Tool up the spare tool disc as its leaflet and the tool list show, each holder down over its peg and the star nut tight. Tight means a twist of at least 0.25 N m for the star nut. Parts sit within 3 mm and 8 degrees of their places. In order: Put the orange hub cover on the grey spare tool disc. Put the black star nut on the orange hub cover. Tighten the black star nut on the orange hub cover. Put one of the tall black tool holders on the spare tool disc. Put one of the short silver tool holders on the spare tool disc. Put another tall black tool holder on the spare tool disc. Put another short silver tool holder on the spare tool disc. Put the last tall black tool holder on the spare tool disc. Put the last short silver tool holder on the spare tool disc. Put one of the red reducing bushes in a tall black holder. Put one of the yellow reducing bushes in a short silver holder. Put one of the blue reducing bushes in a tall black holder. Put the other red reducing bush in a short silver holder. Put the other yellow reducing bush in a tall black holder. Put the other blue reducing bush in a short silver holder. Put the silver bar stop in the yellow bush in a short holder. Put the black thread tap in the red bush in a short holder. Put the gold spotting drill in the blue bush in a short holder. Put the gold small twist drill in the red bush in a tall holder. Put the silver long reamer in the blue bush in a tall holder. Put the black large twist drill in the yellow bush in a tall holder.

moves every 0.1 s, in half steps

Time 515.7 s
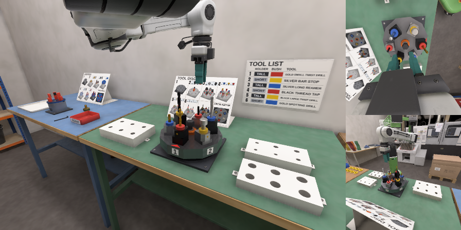C521 R529527407500600501456500410031e456481370

R574496414e537500514
R574498414e541502515
R574500414e547506516
R575500416e554496517
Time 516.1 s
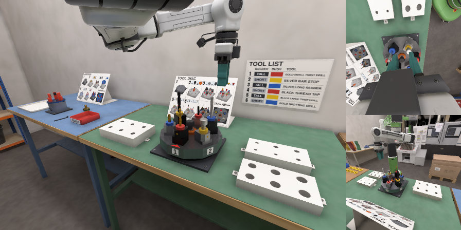C521 R545526388500600500456500410031e465482374

R575502416e558476516
R575506416e566476517
R574508414e571490514
R571514417
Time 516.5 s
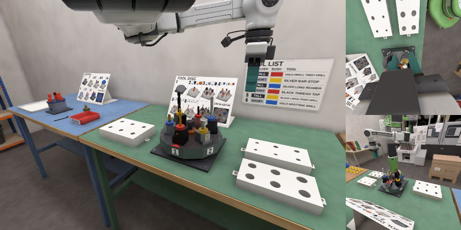C521 R561528369500600500456500410031e480478377

R568518423
R554530438
R534532462
R515524481
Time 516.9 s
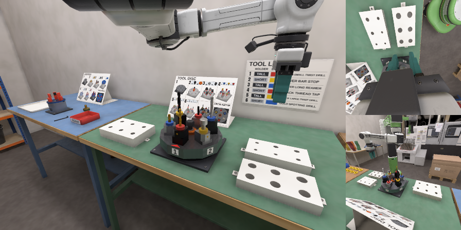C521 R573533357500600500456500410031e493482378

R505512493
hold
hold
hold
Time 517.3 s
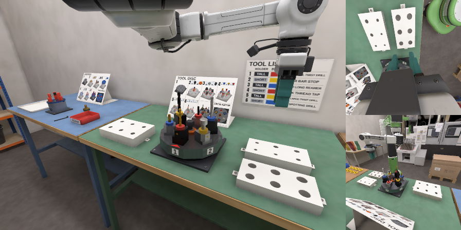C521 R573535356500600500456500410031e494483378

hold
hold
hold
hold
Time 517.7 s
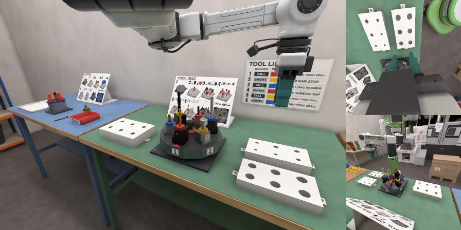C521 R573535356500600500456500410031e494483378

hold
hold
hold
hold
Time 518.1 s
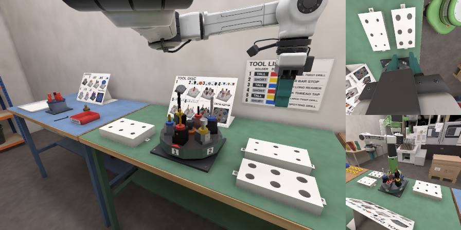C521 R573535356500600500456500410031e494483378

done
